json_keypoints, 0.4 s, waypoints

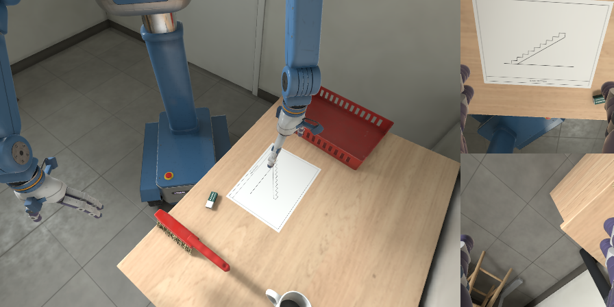R 671 -225 198, 2 0 -100, 0 100 0, 126, tips 0 -75 146, 12 74 147, -12 74 147. L 539 363 200, -1 0 -100, 71 -71 -1, 126, tips 0 75 145, 12 -74 147, -12 -74 147. Camera 997 153 799, -60 6 -80, 13 99 -2
{"right": {"points": [667.7, -225.0, 318.3, 670.6, -297.9, 198.3, 670.7, -151.8, 198.5], "thumb": [0.0, -74.9, 145.6], "index": [11.5, 73.6, 146.7], "middle": [-11.5, 73.6, 146.7]}, "left": {"points": [539.5, 362.6, 319.6, 590.3, 311.2, 199.0, 487.1, 414.6, 200.1], "thumb": [0.0, 75.1, 145.5], "index": [11.5, -74.1, 146.6], "middle": [-11.5, -74.0, 146.6]}}

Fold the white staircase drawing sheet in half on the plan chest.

{"right": {"points": [667.7, -225.1, 319.1, 670.8, -298.1, 199.1, 670.8, -152.0, 199.2]}, "left": {"points": [539.5, 362.8, 296.0, 590.4, 311.4, 175.5, 487.2, 414.8, 176.5]}}
